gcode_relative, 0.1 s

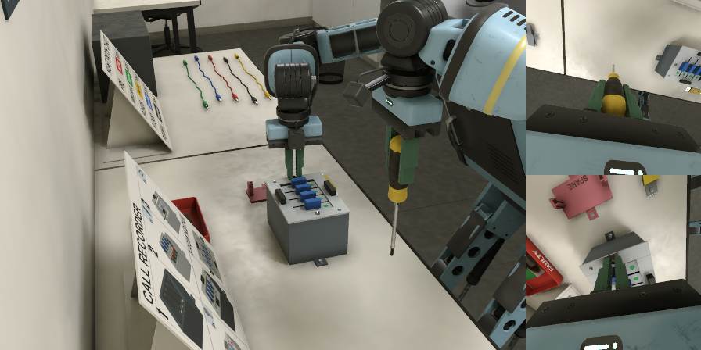R 478 -65 119, -1 0 -100, -99 14 1, 8. L 436 313 312, -1 0 -100, 1 -100 0, 29. Base. Camera 794 965 702, -20 -85 -48, -97 25 -4

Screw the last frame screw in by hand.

T1 G91 G1 X0.0 Y0.0 Z0.0 A0.0 B0.0 C-8.4 S5.5
T2 G91 G1 X0.0 Y0.0 Z0.0 A0.0 B0.0 C0.0 S0.0
